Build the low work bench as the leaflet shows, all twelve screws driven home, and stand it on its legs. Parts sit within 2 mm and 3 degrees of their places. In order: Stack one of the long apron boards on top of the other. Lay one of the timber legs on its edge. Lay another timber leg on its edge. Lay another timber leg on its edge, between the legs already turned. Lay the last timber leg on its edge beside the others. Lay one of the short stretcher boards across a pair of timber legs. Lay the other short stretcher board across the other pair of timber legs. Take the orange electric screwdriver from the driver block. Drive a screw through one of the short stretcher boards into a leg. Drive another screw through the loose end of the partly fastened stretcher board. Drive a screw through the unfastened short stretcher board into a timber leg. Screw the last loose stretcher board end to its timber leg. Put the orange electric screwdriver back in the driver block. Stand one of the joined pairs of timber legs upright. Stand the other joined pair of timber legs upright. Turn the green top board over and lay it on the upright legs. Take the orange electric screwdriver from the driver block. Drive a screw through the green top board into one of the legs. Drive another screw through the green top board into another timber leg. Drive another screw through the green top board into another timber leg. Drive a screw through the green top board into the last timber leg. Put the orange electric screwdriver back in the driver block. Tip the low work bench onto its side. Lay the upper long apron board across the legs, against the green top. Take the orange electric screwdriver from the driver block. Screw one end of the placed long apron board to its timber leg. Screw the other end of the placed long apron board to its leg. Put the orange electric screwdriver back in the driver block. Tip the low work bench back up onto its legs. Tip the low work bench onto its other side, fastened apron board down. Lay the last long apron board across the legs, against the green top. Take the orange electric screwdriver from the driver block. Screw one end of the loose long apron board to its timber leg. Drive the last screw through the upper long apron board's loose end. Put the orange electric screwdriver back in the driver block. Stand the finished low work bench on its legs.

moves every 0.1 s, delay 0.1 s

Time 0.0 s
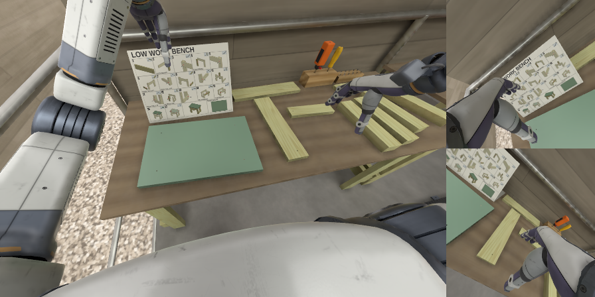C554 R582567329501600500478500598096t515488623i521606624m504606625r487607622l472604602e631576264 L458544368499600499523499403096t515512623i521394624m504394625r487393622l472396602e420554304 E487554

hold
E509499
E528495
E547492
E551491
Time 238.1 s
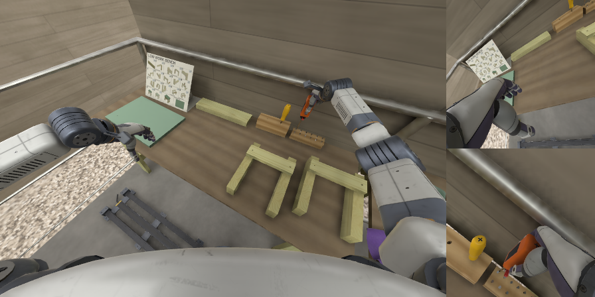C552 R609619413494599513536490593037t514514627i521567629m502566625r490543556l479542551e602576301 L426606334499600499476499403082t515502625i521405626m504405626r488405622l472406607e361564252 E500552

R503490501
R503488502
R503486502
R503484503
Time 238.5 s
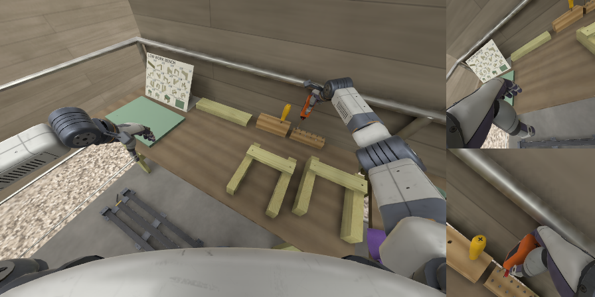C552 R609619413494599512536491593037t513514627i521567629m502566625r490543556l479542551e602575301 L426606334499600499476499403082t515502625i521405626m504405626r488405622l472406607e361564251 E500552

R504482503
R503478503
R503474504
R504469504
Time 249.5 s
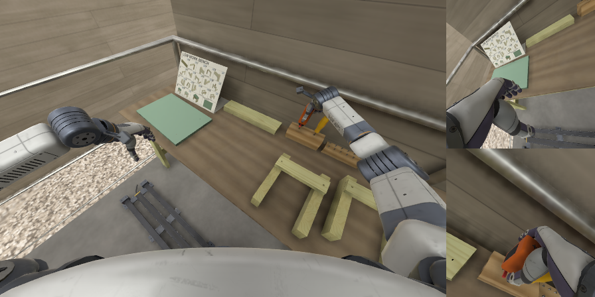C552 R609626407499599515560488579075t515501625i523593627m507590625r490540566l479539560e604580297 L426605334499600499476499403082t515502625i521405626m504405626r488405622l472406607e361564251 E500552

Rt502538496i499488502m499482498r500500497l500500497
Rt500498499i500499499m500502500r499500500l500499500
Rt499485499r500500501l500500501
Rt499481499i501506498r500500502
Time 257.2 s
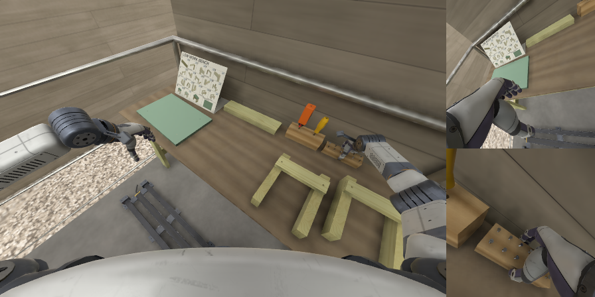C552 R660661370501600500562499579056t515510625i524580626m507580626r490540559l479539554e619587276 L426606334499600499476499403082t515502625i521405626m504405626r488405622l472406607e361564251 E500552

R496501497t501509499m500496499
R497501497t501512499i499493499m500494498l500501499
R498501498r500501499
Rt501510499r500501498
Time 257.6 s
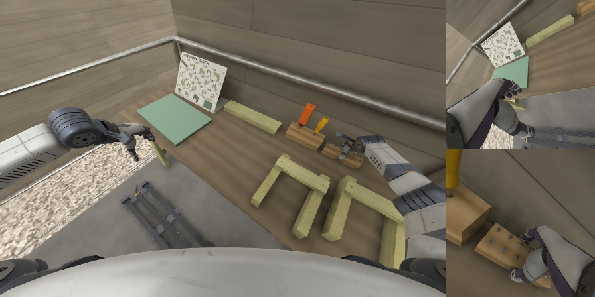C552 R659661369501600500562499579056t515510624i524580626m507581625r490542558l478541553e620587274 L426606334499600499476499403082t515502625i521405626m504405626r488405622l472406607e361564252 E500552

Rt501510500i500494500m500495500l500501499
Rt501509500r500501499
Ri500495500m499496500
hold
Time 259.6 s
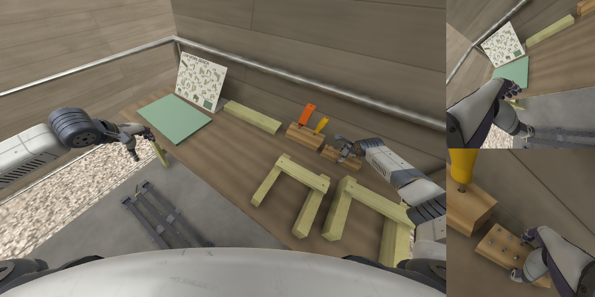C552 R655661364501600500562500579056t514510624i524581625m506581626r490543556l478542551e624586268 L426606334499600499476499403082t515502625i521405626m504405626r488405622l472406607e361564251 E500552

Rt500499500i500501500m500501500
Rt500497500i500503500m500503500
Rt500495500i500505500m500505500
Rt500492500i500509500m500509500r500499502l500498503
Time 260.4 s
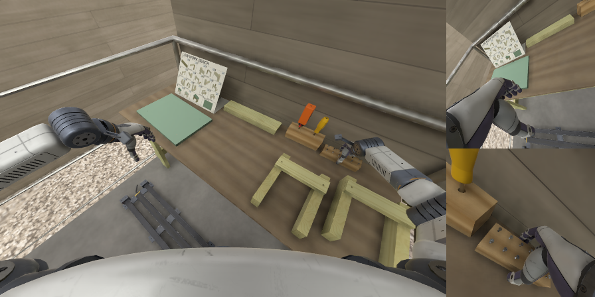C552 R655661364501600500562500579073t515503624i524591625m506591626r490541561l478541555e624587268 L426606334499600499476499403082t515502625i521405626m504405626r488405622l472406607e361564251 E500552

Rr500500502l500500502
R500497500r500500502
R500494500r500500502
R501487500l501500501e506491498
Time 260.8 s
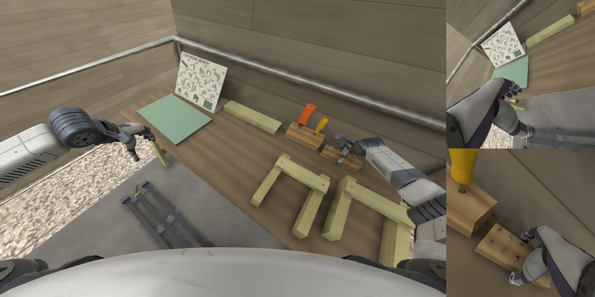C552 R655661364501600500562500579073t515503624i524591625m506591626r490541564l478541557e624586268 L426606334499600499476499403082t515502625i521405626m504405626r488405622l472406607e361564251 E500552

R501480501
R500472500r500499501l501499501
R497466498
R493459497501500501500r500499501
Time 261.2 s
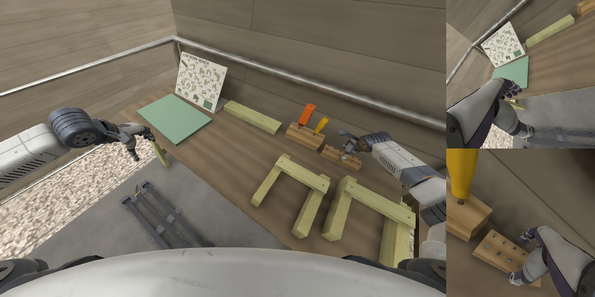C552 R655652364501600500562499579073t515503624i524591626m506591626r490541565l479540559e627582266 L426606334499600499476499403082t515502625i521405626m504405626r488405622l472406607e361564251 E500552

R488454497l500499501
R481451495501501502500
R475450494501501503500
R471450495501501503500
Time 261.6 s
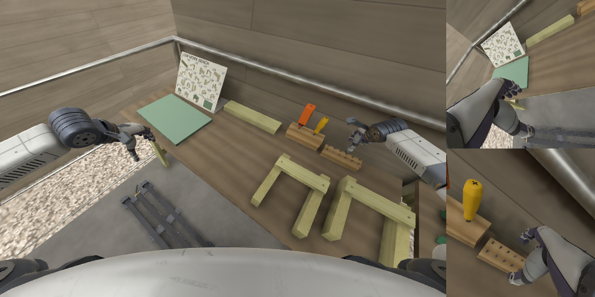C552 R649633363500600502563499578073t515503624i524591626m506591626r490540566l479539560e632575260 L426606334499600499476499403082t515502625i521405626m504405626r488405622l472406607e361564251 E500552

R468453498501501503500
R465456507502501503500
R465462516502501503500e496498516
R464466526
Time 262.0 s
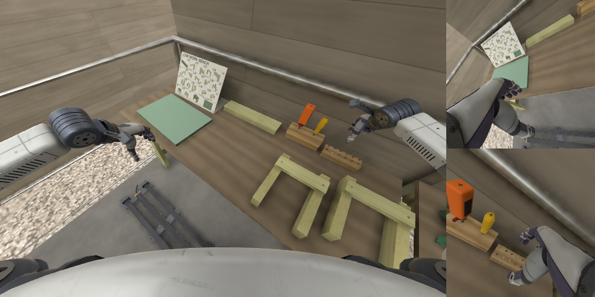C552 R636615364496600504564499577073t515503624i524591626m506591626r490540566l478539560e635569258 L426606334499600499476499403082t515502625i521405626m504405626r488405622l472406607e361564252 E500552

R464470533501501502500
R463478538501501502500
R463486542
R464493546501500501500
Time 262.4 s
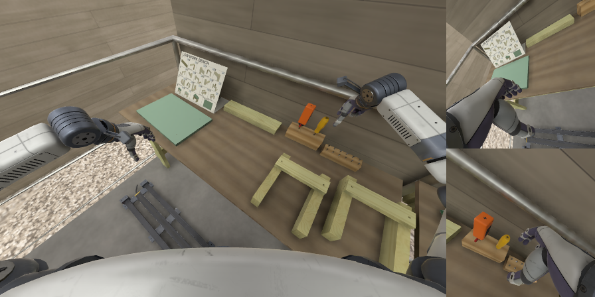C552 R622603377493600506565500576073t515503624i524591626m506591626r490540566l478539560e629571272 L426605334499600499476499403082t515502625i521405626m504405626r488405622l472406607e361564252 E500552

R467497547
R470500543
R473501536
R480501526
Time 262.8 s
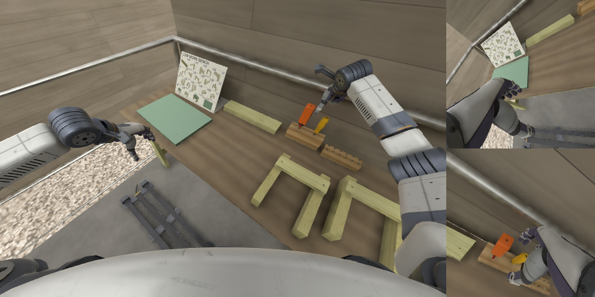C552 R610602393492600506565500576073t515503624i524591626m506591626r490540566l478539560e615573290 L426605334499600499476499403082t515502625i521405626m504405626r488405622l472406607e361564251 E500552

R488501517
R495501508
R499501503
hold
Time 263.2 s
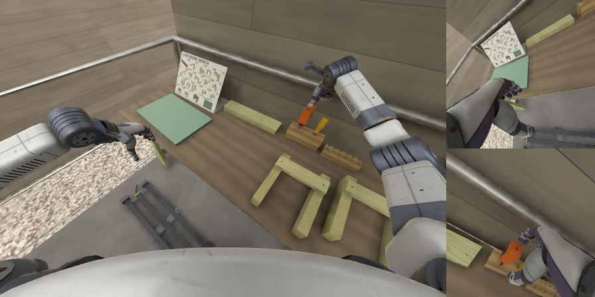C552 R604603401493600506565500576073t515503624i524591626m506591626r490540566l478539560e607573298 L426605334499600499476499403082t515502625i521405626m504405626r488405622l472406607e361564252 E500552

hold
hold
R502504503500501500500
R505509506500502500500
R507518509500503500500
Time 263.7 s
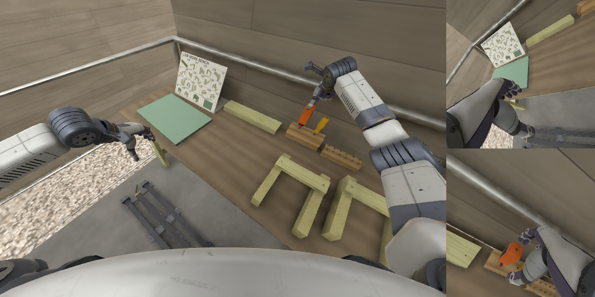C552 R605604402493600507565500576073t515503624i524591626m506591626r490540566l478539560e607573298 L426605334499600499476499403082t515502625i521405626m504405626r488405622l472406607e361564252 E500552

R508525510500503500500e492502505
R505530508
R502531505
R501532503
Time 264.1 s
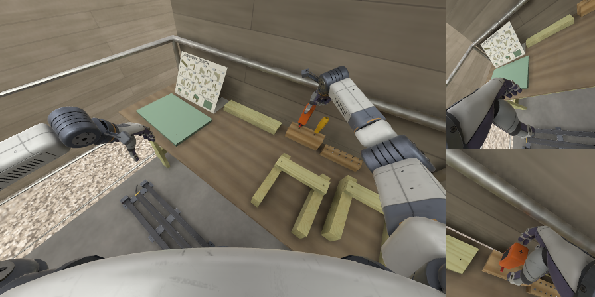C552 R607614405493600507568500574073t515503624i524591626m506591626r490540566l478539560e604574300 L426605334499600499476499403082t515502625i521405626m504405626r488405622l472406607e361564251 E500552

R504530503
R504527503
R503523502
R502516501
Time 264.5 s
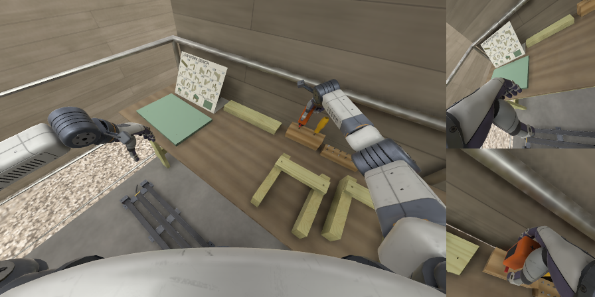C552 R608626407493600507568500574073t515503624i524591626m506591626r490540566l478539560e600578301 L426605334499600499476499403082t515502625i521405626m504405626r488405622l472406607e361564251 E500552

R501509500
R500504500
hold
hold
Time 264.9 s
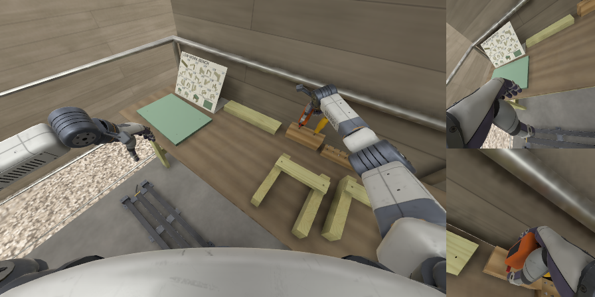C552 R609629407493600507568500574073t515503624i524591626m506591626r490540566l478539560e599579301 L426605334499600499476499403082t515502625i521405626m504405626r488405622l472406607e361564252 E500552

hold
Rt500512500i500489500m500488500
hold
Rt500498500i500489500m500488500
Ri500488500m500488500
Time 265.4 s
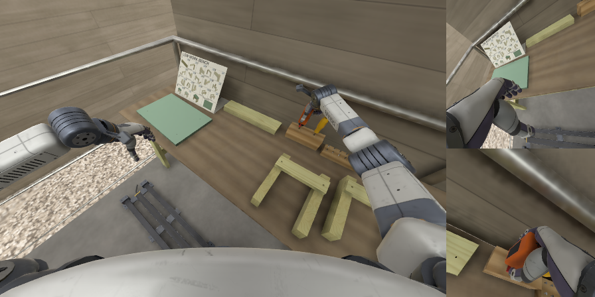C552 R609629407493600507568500574054t515512625i524581626m506580626r490540566l478539560e599579301 L426605334499600499476499403082t515502625i521405626m504405626r488405622l472406607e361564252 E500552

R500501500t500505500i499498500m500498499
Rt500512500m500501499r500500498l500501499
Rt500514499i499501499m500499498l500501498
Rt500510499i500497499m500496499r500501498
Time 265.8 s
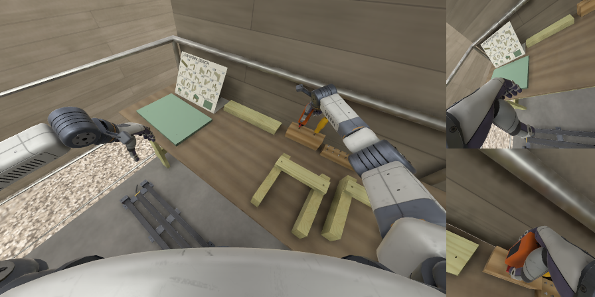C552 R609629407493600507568499574048t515513625i523577626m506576625r490540566l478539559e599579301 L426605334499600499476499403082t515502625i521405626m504405626r488405622l472406607e361564252 E500552

Rt500508499i500495500m500495500r500501498l501500498
Rt500507499i500495500m500494500
Rt500508499i500495500m500493499
Rt501510498i500494499m500492498r500500499
Rt501512498i500493499m500491498
Rt501513498l500500499
Rt501514498i499492499m499491498
R500500500t501516497m499490497r500500499
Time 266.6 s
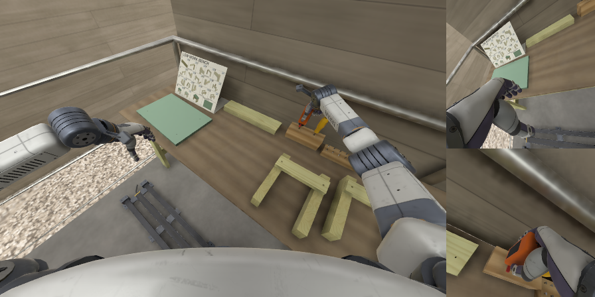C552 R609629407494600507568499574037t515521624i524573625m507573625r490541562l479540556e599579301 L426605334499600499476499403082t515502625i521405626m504405626r488405622l472406607e361564252 E500552

R500496500
R500490500t501518496i499491498m500489497
R500481500
R500472499t501520495i499489497m500488496r500501499l500501499
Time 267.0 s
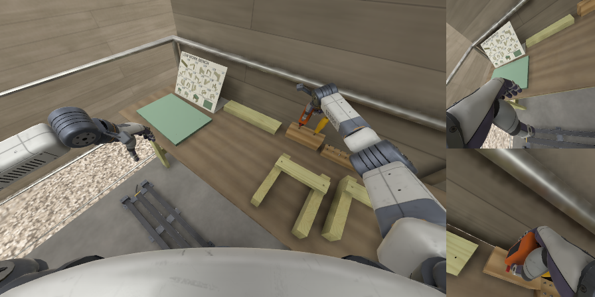C552 R609627406493600507568500574037t515521624i523573626m506573625r490541562l479540556e600579300 L426605334499600499476499403082t515502625i521405626m504405626r488405622l472406607e361564251 E500552

R500464499t501521495m499487496
R500461500t502522495
R500465501t502523494i499488497m499486495r500500499
R500473500t502524493l500500499
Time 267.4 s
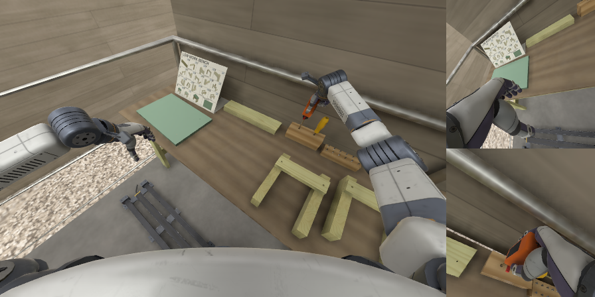C552 R609614407493600507568499574037t516521624i523572625m506573625r490541561l478541555e602575301 L426605334499600499476499403082t515502625i521405626m504405626r488405622l472406607e361564251 E500552

R500484499t502526493i499487497m500486495
R500493499e503494500
Rt502527492i499486497m500485495r499501499
Rt502529491m499484494l500500499
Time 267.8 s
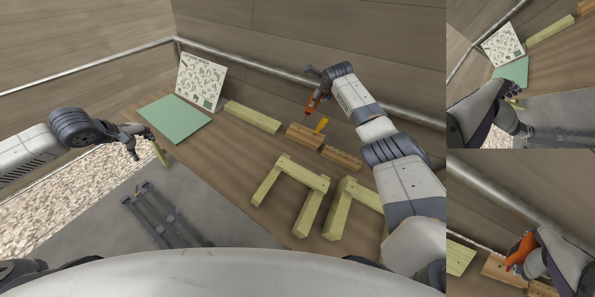C552 R609609406493600507568500574036t516521624i523572625m506572625r490541560l478541554e603572301 L426605334499600499476499403082t515502625i521405626m504405626r488405622l472406607e361564251 E500552

Rt502530491i499485496r500501498
Rt499515500i498490501m497488501r500500499
Rt499517500m498480492
hold
Ri499492499m500482491
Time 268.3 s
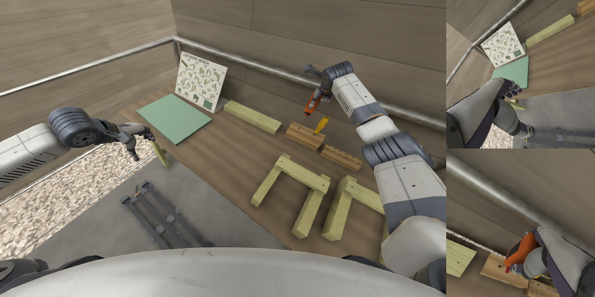C552 R609609406493600507568500574037t515519626i522571627m504571627r490542558l478541553e603572301 L426605334499600499476499403082t515502625i521405626m504405626r488405622l472406607e361564251 E500552

Rt499519498i499492499m501483492
hold
Rt499518499i500491500
Ri500491500
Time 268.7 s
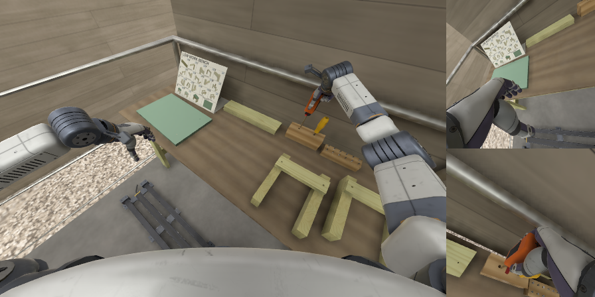C552 R609609406493600507568500574037t515519627i521572628m502570626r490542558l478541553e603572301 L426605334499600499476499403082t515502625i521405626m504405626r488405622l472406607e361564251 E500552

hold
hold
R499493499
R498485497501500499500
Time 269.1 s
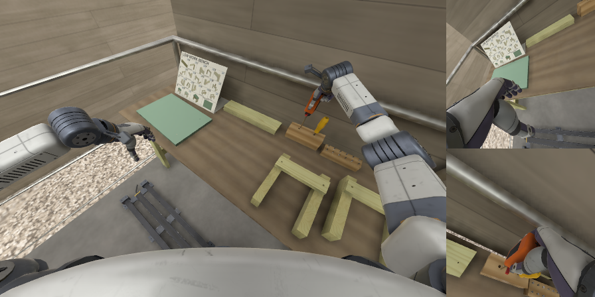C552 R609609406493600507568500574037t514519628i521571629m502570626r490542558l478541553e603572301 L426605334499600499476499403082t515502625i521405626m504405626r488405622l472406607e361564251 E500552

R496475493503500499500
R493468488503500499500
R488461483502500499500
R483457481
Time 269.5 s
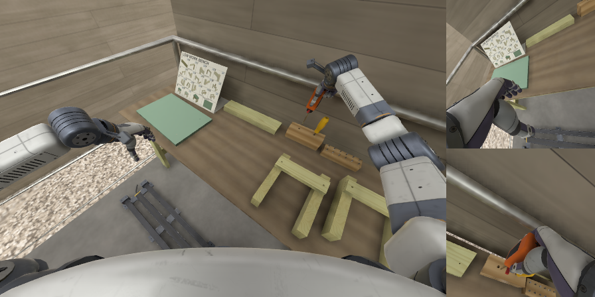C552 R607600404494599510568497574037t514519628i521571629m502570626r490542558l478541553e606571299 L426605334499600499476499403082t515502625i521405626m504405626r488405622l472406607e361564251 E500552

R480456477501500500500
R479459474
R481463473
R482466475e508488496
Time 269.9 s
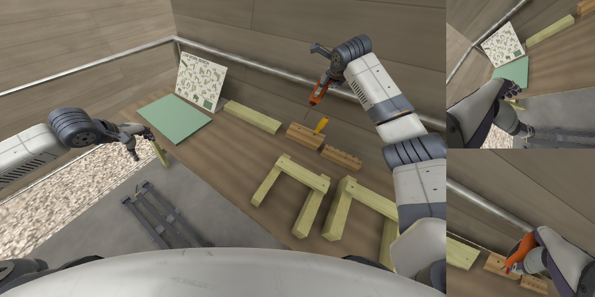C552 R600584395495599512568495573037t514518628i521571629m502570626r490542558l478541553e611568296 L426605334499600499476499403082t515502625i521405626m504405626r488405622l472406607e361564251 E500552

R486475481
R490483488
R495492495
hold
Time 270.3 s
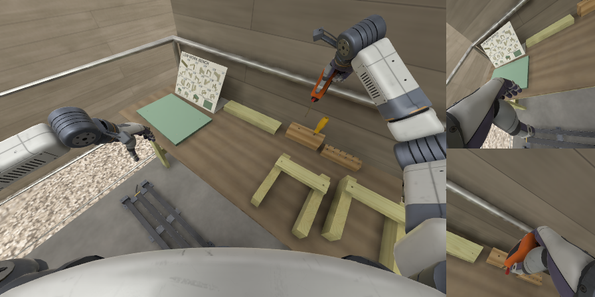C552 R595574388495599512568495573037t514518628i521571629m502570626r490542558l478541553e613564295 L426605334499600499476499403082t515502625i521405626m504405626r488405622l472406607e361564252 E500552

R500499499
hold
hold
hold
B499499500
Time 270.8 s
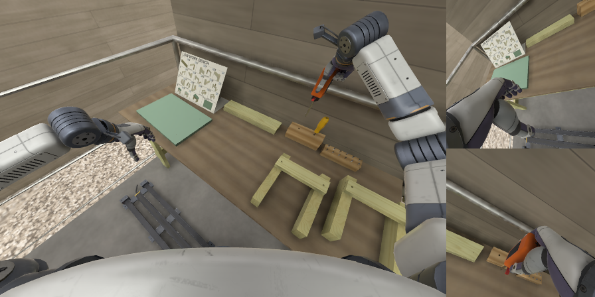C552 R594573387495599511568495573037t514518628i521571629m502570626r490542558l478541553e613564295 L426605334499600499476499403082t515502625i521405626m504405626r488405622l472406607e361564251 E500552

B494493500
B486483501
B476471502
B469461503
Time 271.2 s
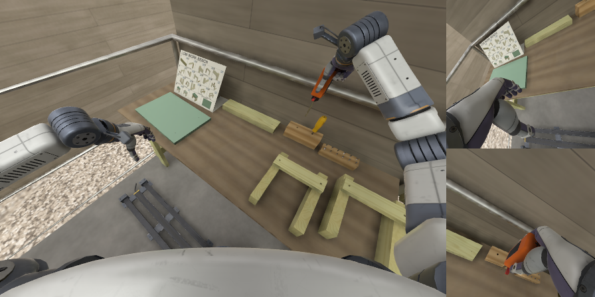C552 R594573387495599511568495573037t514518628i521571629m502570626r490542558l478541553e613564295 L426606334500600499476499403082t515502625i521405626m504405626r488405622l472406607e361564252 E500552

B464456503
B464457502
B468461502
B475469502
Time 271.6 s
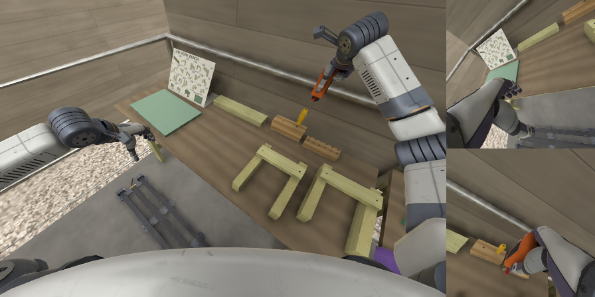C552 R594573387494599511568495573037t514518628i521571629m502570626r490542558l478541553e610564297 L426605334499600499476499403082t515502625i521405626m504405626r488405622l472406607e358564254 E500552

B484480502
hold
hold
hold
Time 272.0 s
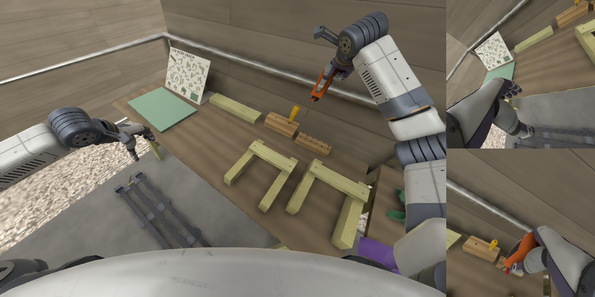C552 R594573387494599512568495573037t514518628i521571629m502570626r490542558l478541553e612564296 L426605334499600500476499403082t515502625i521405626m504405626r488405622l472406607e359564252 E500552

hold
hold
hold
hold
